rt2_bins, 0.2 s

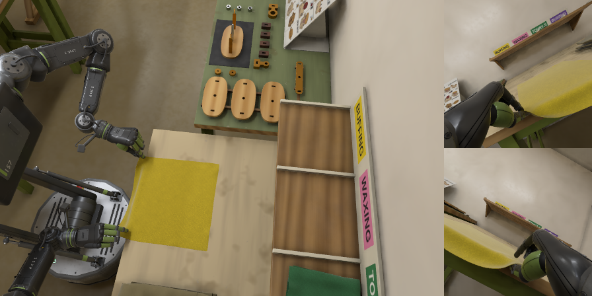R 392 -132 13, 80 22 -56, 57 1 82, 5, tips 15 32 124, 16 59 125, 7 43 74, -10 40 66, -22 39 59. L 392 144 27, 54 -20 -82, -84 0 -55, 0, tips 15 -39 125, 18 -51 125, 7 -45 63, -10 -43 56, -22 -42 51. Base. Camera 760 -387 1145, -6 47 -88, 99 12 -1

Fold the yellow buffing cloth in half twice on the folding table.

0 127 128 127 128 128 128 255 128 131 128 129 126 128 128 128 128 128 128 128 128 128 128 128 128 128 128 128 128 255 128 128 128 128 128 128 128 128 128 128 128 128 128 128 128 128 128 128
